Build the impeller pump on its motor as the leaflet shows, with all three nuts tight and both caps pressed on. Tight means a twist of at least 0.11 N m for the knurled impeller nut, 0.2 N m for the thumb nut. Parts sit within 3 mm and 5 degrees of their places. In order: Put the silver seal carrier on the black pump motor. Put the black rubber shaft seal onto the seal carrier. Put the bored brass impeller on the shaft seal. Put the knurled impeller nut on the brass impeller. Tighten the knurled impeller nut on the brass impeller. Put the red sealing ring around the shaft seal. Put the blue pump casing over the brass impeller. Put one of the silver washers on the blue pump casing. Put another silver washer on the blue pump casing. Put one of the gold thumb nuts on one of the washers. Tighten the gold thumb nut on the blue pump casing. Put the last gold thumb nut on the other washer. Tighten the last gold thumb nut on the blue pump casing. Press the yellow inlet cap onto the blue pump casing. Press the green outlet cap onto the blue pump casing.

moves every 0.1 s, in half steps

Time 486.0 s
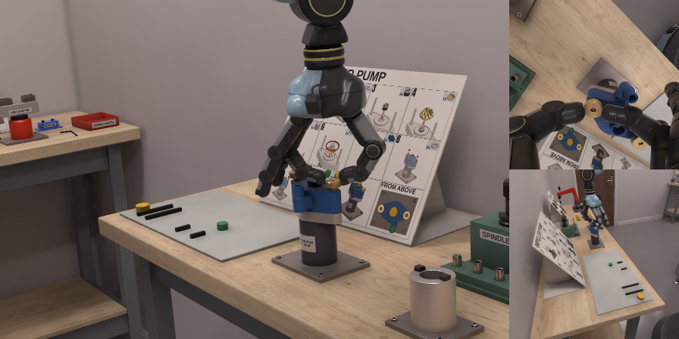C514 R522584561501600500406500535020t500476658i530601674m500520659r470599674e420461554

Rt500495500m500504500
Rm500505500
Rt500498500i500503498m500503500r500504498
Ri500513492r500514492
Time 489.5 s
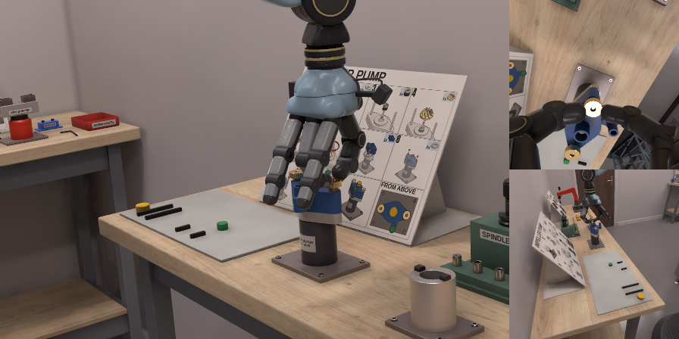C514 R522584561500600501432500427017t500478657i530619662m500518660r470615665e417469547

R500502500500588500500i500499500
R500502500500586500500
R500502500498586500500i500497502
R500502500498588500500
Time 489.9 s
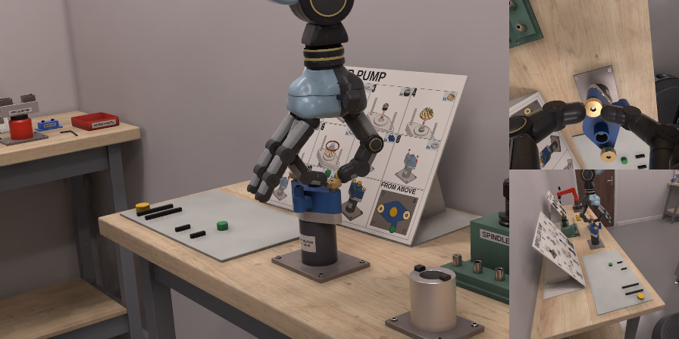C514 R522584561501600500401501483017t500478658i530617663m500518660r470613666e419464551

R500502500500584500500
R500502500500566500500
R500502498500544502500
R500502498500522500500
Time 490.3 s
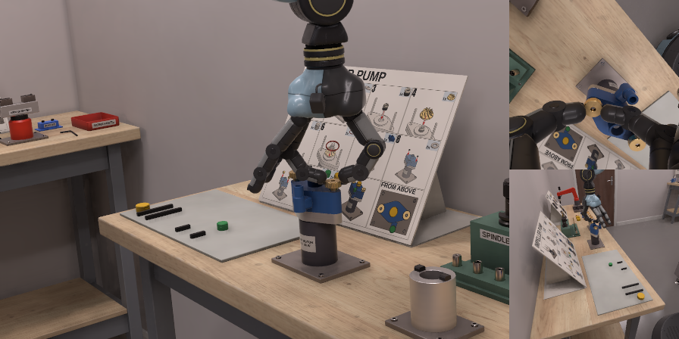C514 R522584561500600500405500532017t500478658i530613666m500518660r470613666e420460554

hold
R500502498500500500500
hold
Rt500502499m500497499
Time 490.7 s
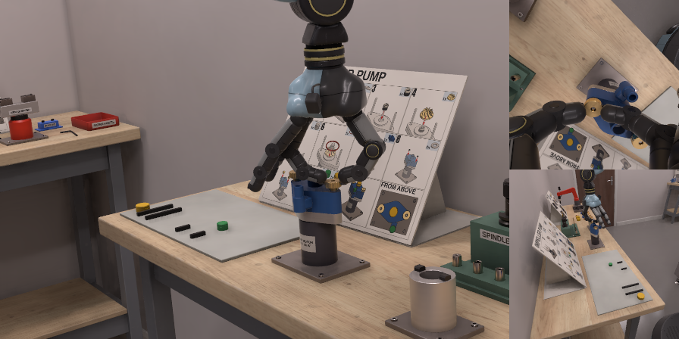C514 R522584561500600500406500535017t500478657i530613666m500518660r470613666e421460555

Rt500501500m500499500
Rt500499500m500501500
hold
Rt500498500m500501500
Rt500498500m500502500
Rt500496500m500504500
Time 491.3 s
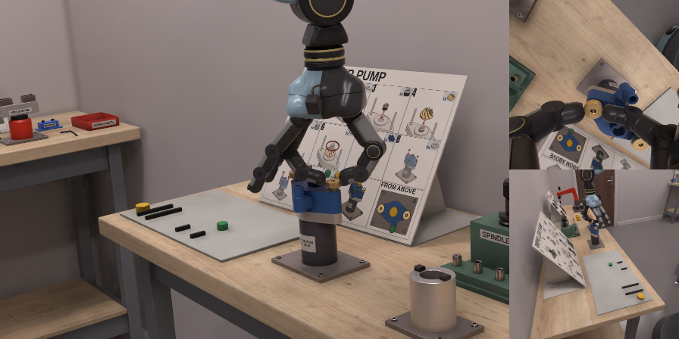C514 R522585561500600500406500535021t500476657i530613666m500520659r470613666e420460555

Rm500504500
Rt500498500i500503498r500503498
Ri500507495r500507495
R500500502500494500500i500509493r500509493
